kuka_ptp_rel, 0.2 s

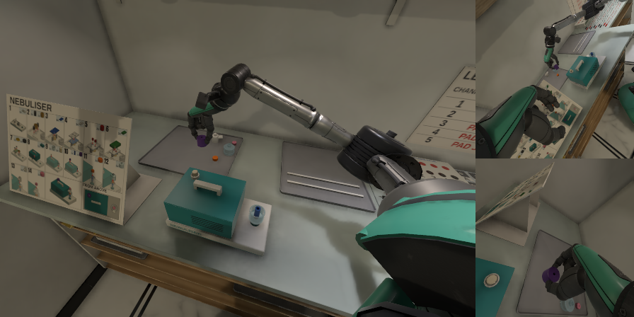R joints 74 52 -55 96 71 -71 10, 587 -205 998, 1 0 -100, 88 47 0, 14, tips 15 28 124, 16 68 125, 6 45 63, -10 43 56, -22 42 51. L joints 86 43 -36 88 99 -104 -25, 494 194 1178, -2 0 -100, -31 95 1, 38, tips 15 -20 124, 24 -73 125, 6 -73 125, -10 -40 66, -22 -39 59. Torso joints 246. Base. Head -31 33. Camera 131 -45 1309, 65 -43 -63, -50 -86 6

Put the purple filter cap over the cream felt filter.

R: PTP_REL {A1 -0.38, A2 2.17, A3 1.96, A4 8.36, A5 4.22, A6 -2.32, A7 -1.03}
R: GRIP(0.0)
L: GRIP(38.1)
